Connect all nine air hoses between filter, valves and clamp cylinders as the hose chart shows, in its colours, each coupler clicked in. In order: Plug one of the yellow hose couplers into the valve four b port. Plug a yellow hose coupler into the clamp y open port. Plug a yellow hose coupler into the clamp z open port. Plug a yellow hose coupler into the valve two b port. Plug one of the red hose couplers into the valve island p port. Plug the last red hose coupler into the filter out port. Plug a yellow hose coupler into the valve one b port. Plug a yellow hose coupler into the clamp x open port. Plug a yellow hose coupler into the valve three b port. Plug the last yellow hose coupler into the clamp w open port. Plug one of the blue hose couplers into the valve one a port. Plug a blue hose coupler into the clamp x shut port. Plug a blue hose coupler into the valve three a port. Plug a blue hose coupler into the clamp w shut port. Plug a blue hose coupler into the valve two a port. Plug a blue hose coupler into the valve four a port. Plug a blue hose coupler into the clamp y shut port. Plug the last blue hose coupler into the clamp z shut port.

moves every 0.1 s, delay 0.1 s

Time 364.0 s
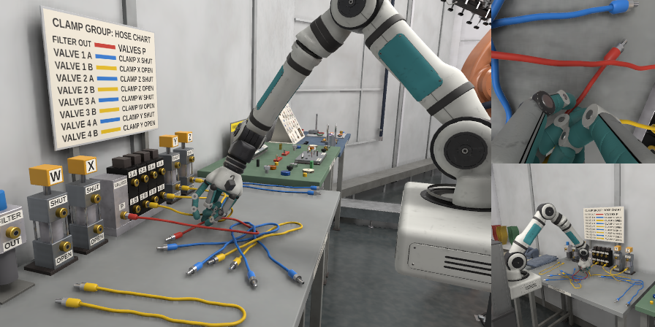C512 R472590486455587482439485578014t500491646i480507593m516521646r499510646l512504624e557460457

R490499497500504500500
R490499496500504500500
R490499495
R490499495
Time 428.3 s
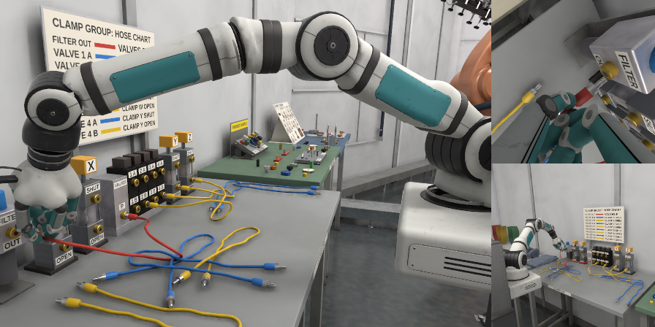C512 R410564402468591526532485593016t500492648i480507593m516522647r492511649l512504624e528486408

hold
hold
hold
hold
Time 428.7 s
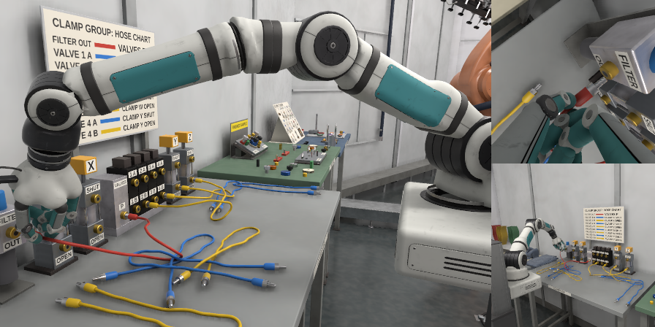C512 R410564402468591526532485593016t500492648i480507593m516522647r492511649l512504624e528486408

hold
hold
hold
hold
hold
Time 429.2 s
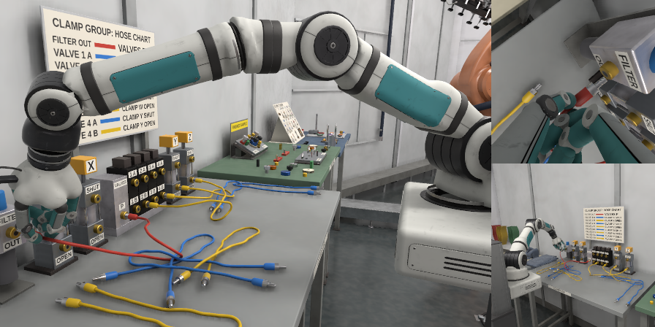C512 R410564402468591526532485593016t500492648i480507593m516522647r492511649l512504624e528486408

hold
R501500501
R500501501
R500502500
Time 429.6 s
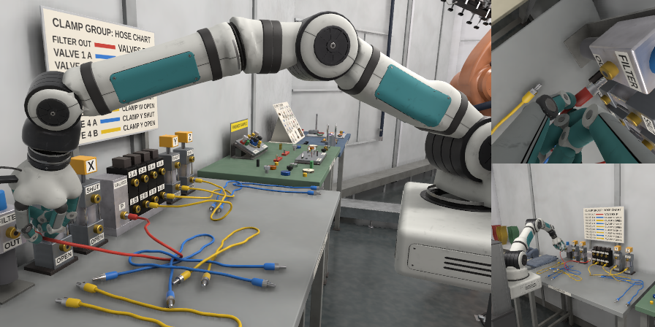C512 R410564403468591526532485593016t500492648i480507593m516522647r492511649l512504624e528486408

R500501500
hold
hold
hold
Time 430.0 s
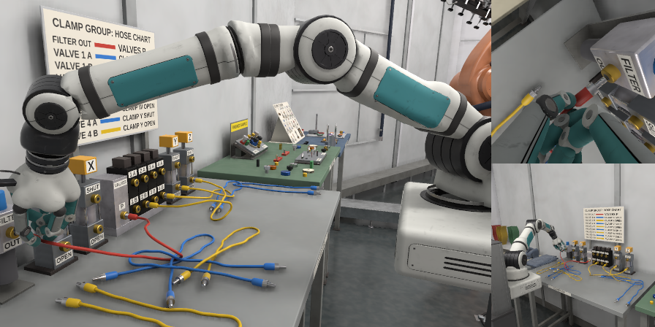C512 R409565402468591526532485593016t500492648i480507593m516522647r492511649l512504624e527487408

R501498501
R500498501
R500499500
hold
hold
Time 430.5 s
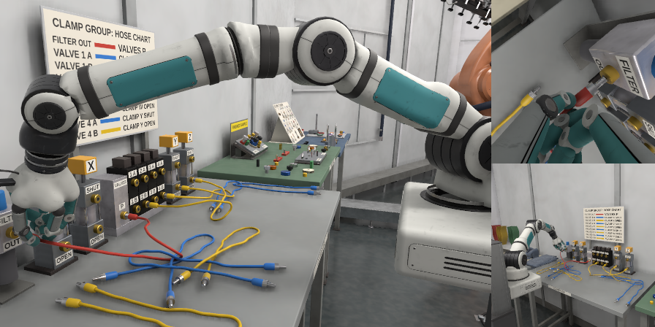C512 R409565402468591526532485593016t500492648i480507593m516522647r492511649l512504624e527488408

hold
R501498501
R500498502
R500499502
R500499501
R500498501
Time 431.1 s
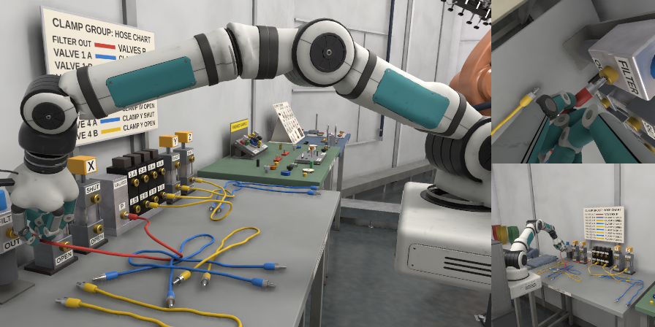C512 R408565403468591526532485593016t500492648i480507593m516522647r492511649l512504624e526488408

R500498501
hold
R500498501
hold
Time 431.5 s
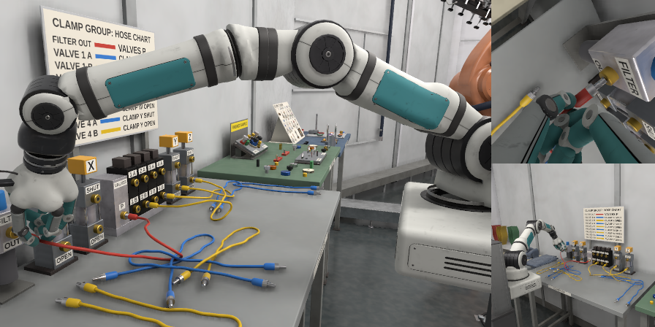C512 R408565403468591526532484593016t500492648i480507593m516522647r492511649l512504624e526489408

hold
R500497501
R500496501
R500496500
R499495500
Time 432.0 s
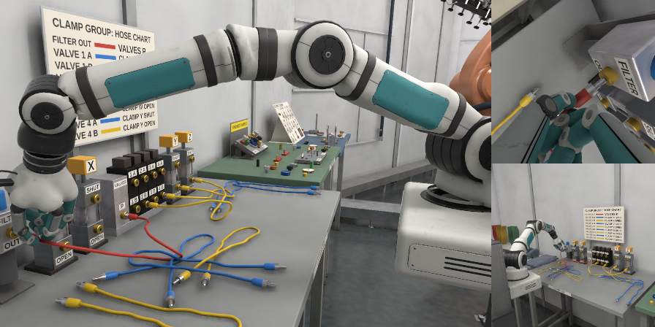C512 R408565403468591526532484593016t500492648i480507593m516522647r492511649l512504624e526489408

R499495500
R499495500
R499495500
R500495500
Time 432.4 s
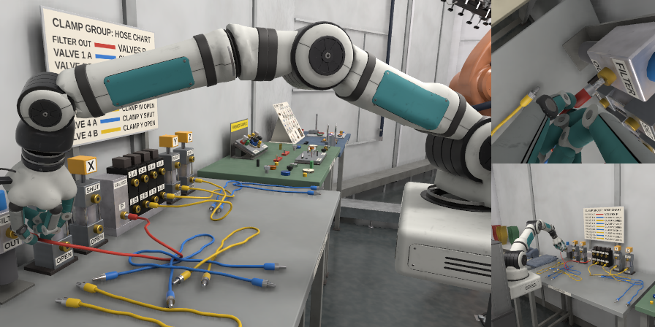C512 R407564402468591526532485594016t500492648i480507593m516522647r492511649l512504624e526489407

R500496500
R500496500
hold
hold
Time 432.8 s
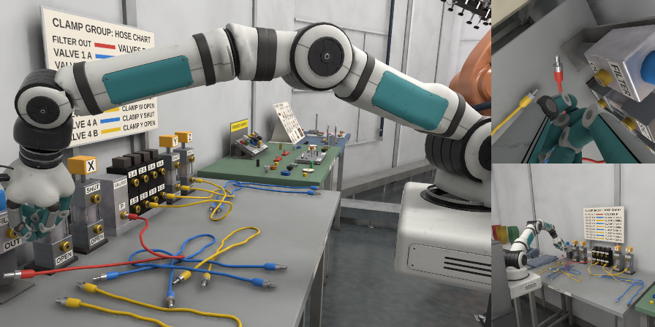C512 R407563402468591526532485593011t500494647i480507593m516522647r495507646l512504624e526489407

hold
hold
hold
hold
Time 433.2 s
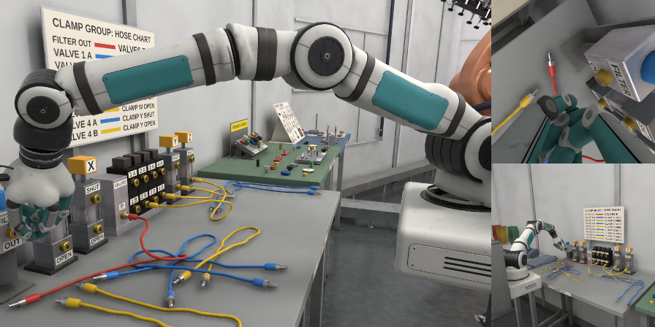C512 R407563402468591526532485593011t500494647i480507593m516522647r495507646l512504624e526489407

hold
hold
hold
hold
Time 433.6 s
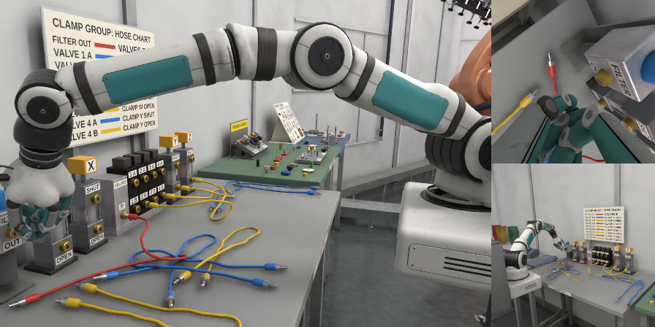C512 R407563402468591526532485593011t500494647i480507593m516522647r495507646l512504624e526489407

hold
hold
hold
hold
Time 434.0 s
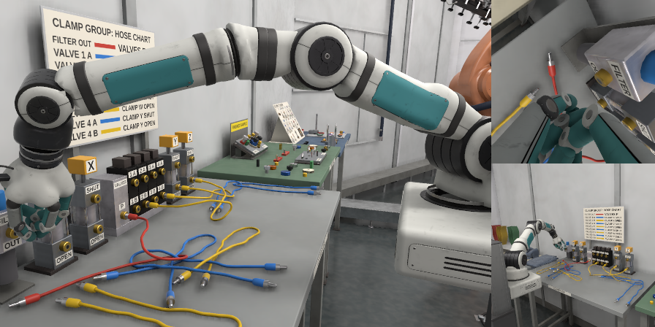C512 R407563402468591526532485593011t500494647i480507593m516522647r495507646l512504624e526489407

hold
hold
hold
hold
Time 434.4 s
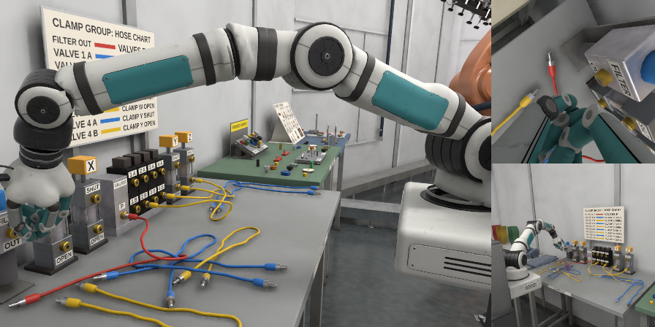C512 R407563402468591526532485593011t500494647i480507593m516522647r495507646l512504624e526489407

hold
hold
hold
hold
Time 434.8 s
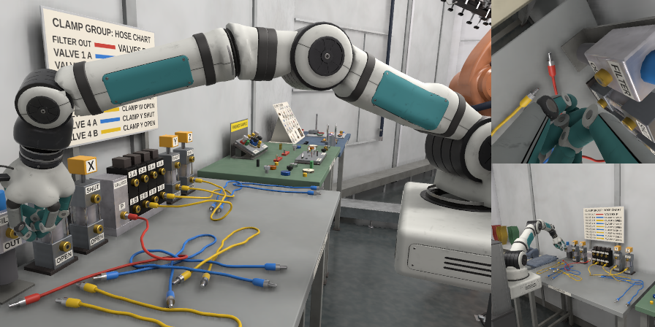C512 R407563402468591526532485593011t500494647i480507593m516522647r495507646l512504624e526489407

hold
hold
hold
hold
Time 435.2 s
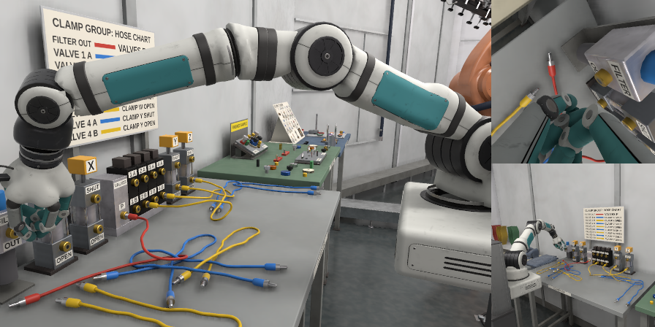C512 R407563402468591526532485593011t500494647i480507593m516522647r495507646l512504624e526489407

hold
hold
hold
hold
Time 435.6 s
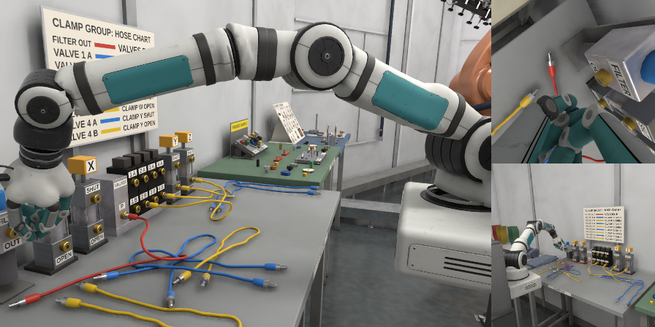C512 R407563402468591526532485593011t500494647i480507593m516522647r495507646l512504624e526489407

hold
hold
hold
hold
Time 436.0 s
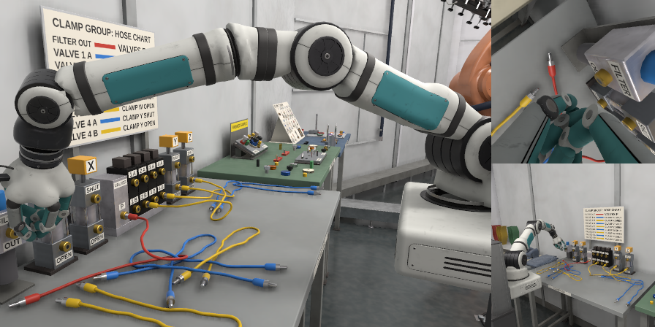C512 R407563402468591526532485593011t500494647i480507593m516522647r495507646l512504624e526489407

hold
hold
hold
hold
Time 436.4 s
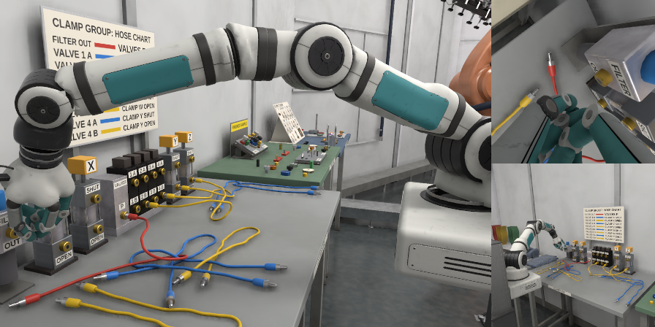C512 R407563402468591526532485593011t500494647i480507593m516522647r495507646l512504624e526489407

hold
hold
hold
hold
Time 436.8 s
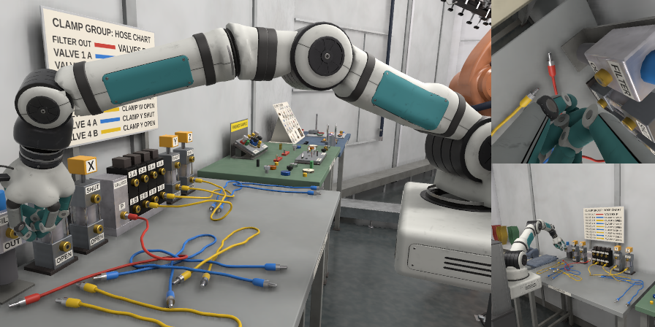C512 R407563402468591526532485593011t500494647i480507593m516522647r495507646l512504624e526489407

hold
hold
hold
hold
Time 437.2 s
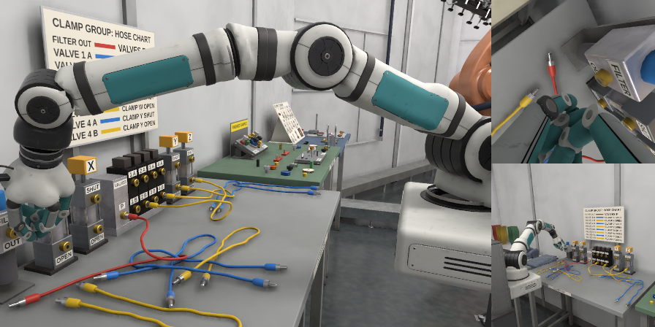C512 R407563402468591526532485593011t500494647i480507593m516522647r495507646l512504624e526489407

hold
hold
hold
hold
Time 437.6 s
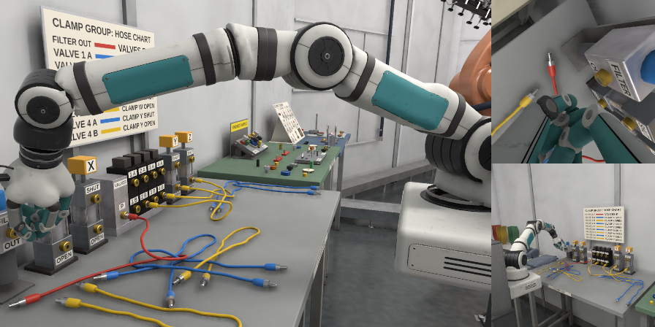C512 R407563402468591526532485593011t500494647i480507593m516522647r495507646l512504624e526489407

hold
hold
hold
hold
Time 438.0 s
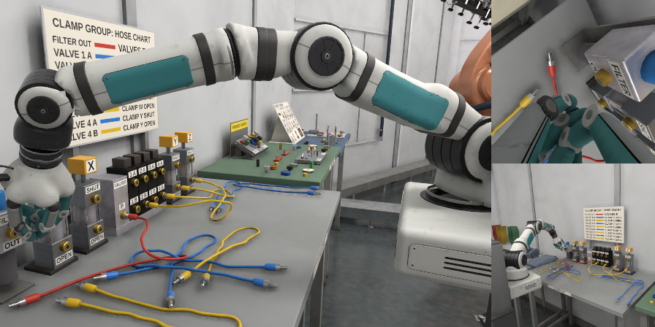C512 R407563402468591526532485593011t500494647i480507593m516522647r495507646l512504624e526489407

hold
hold
hold
hold
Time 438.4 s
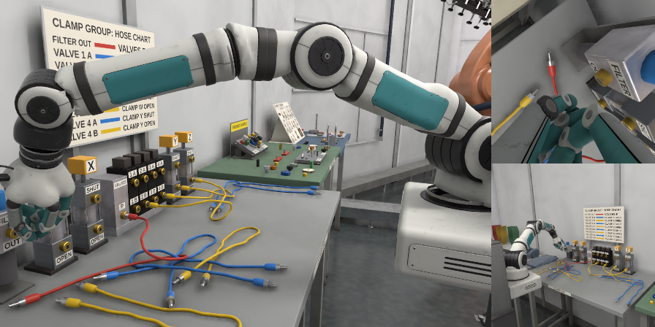C512 R407563402468591526532485593011t500494647i480507593m516522647r495507646l512504624e526489407

hold
hold
hold
hold
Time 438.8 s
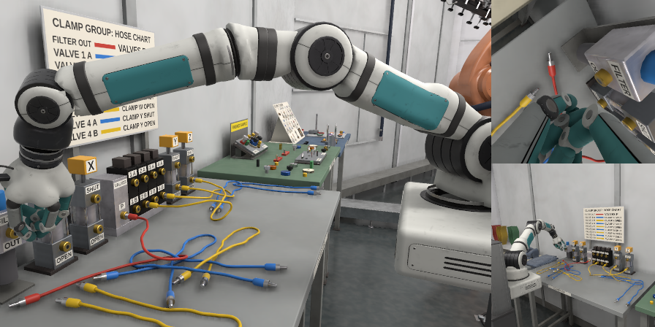C512 R407563402468591526532485593011t500494647i480507593m516522647r495507646l512504624e526489407

hold
hold
hold
hold
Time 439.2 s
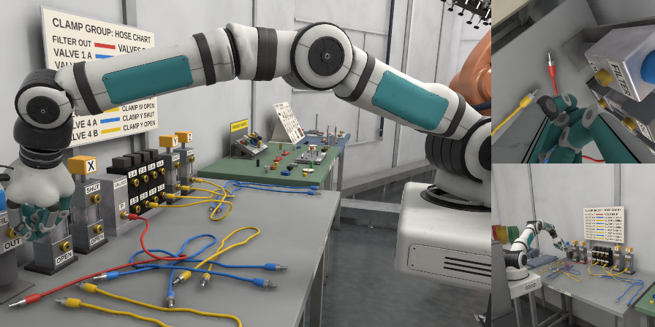C512 R407563402468591526532485593011t500494647i480507593m516522647r495507646l512504624e526489407

hold
hold
hold
hold
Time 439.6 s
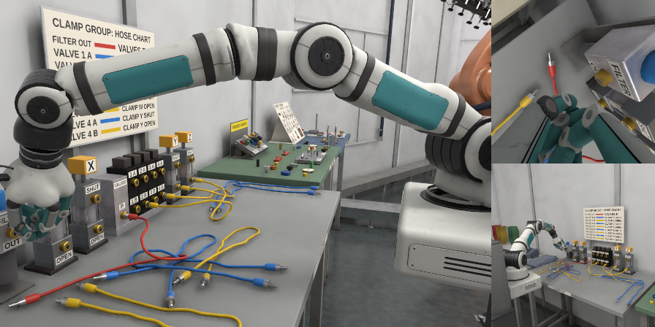C512 R407563402468591526532485593011t500494647i480507593m516522647r495507646l512504624e526489407

hold
hold
hold
hold
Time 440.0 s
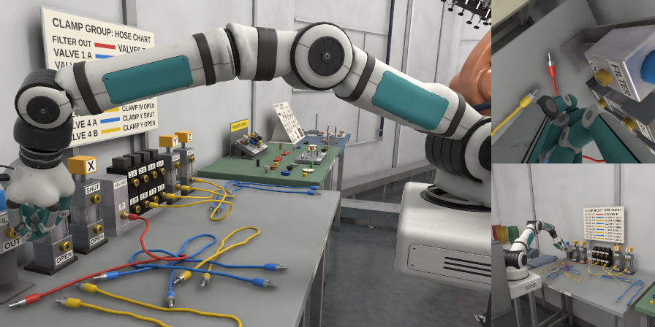C512 R407563402468591526532485593011t500494647i480507593m516522647r495507646l512504624e526489407

hold
hold
hold
hold
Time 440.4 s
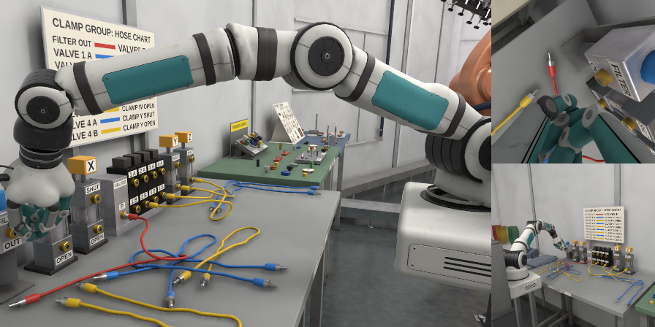C512 R407563402468591526532485593011t500494647i480507593m516522647r495507646l512504624e526489407

hold
hold
hold
hold
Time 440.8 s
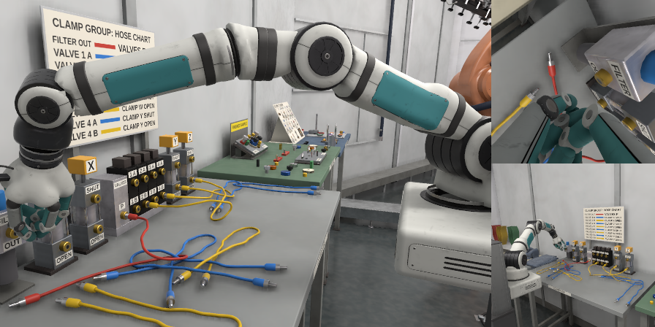C512 R407563402468591526532485593011t500494647i480507593m516522647r495507646l512504624e526489407

hold
hold
hold
hold
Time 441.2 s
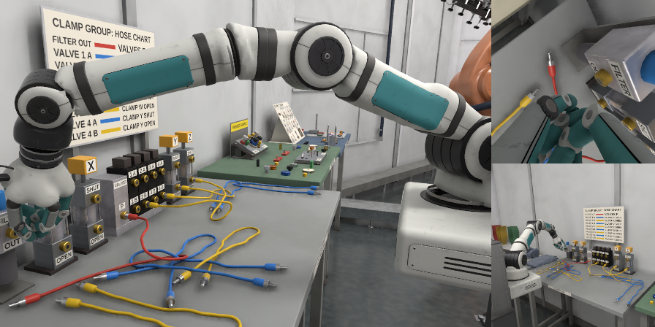C512 R407563402468591526532485593011t500494647i480507593m516522647r495507646l512504624e526489407

hold
hold
hold
hold
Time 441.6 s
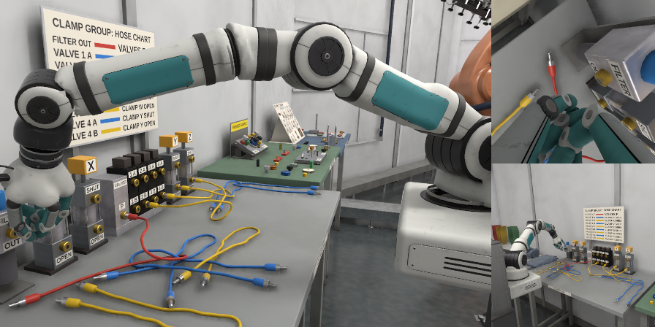C512 R407563402468591526532485593011t500494647i480507593m516522647r495507646l512504624e526489407

hold
hold
hold
hold
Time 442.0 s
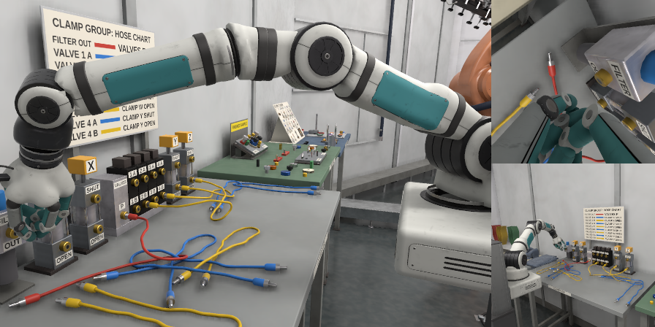C512 R407563402468591526532485593011t500494647i480507593m516522647r495507646l512504624e526489407

hold
hold
hold
hold
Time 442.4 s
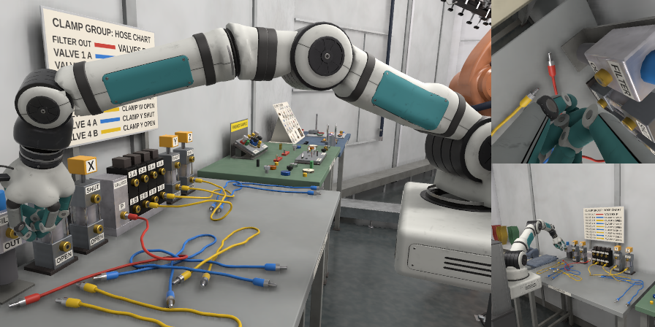C512 R407563402468591526532485593011t500494647i480507593m516522647r495507646l512504624e526489407

hold
hold
hold
hold
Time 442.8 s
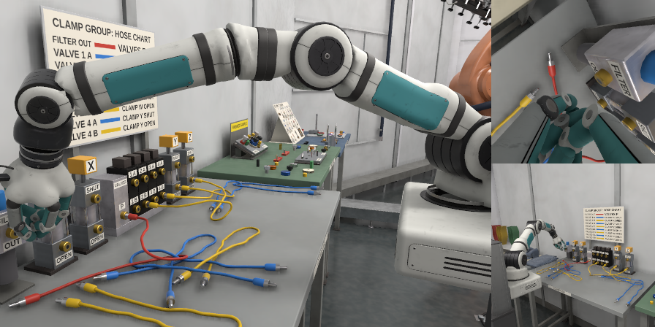C512 R407563402468591526532485593011t500494647i480507593m516522647r495507646l512504624e526489407

hold
hold
hold
hold
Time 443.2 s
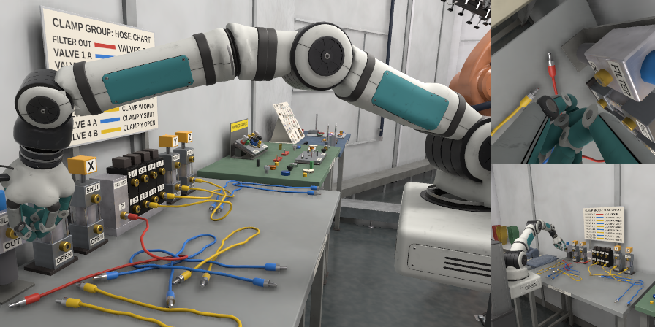C512 R407563402468591526532485593011t500494647i480507593m516522647r495507646l512504624e526489407

hold
hold
hold
hold
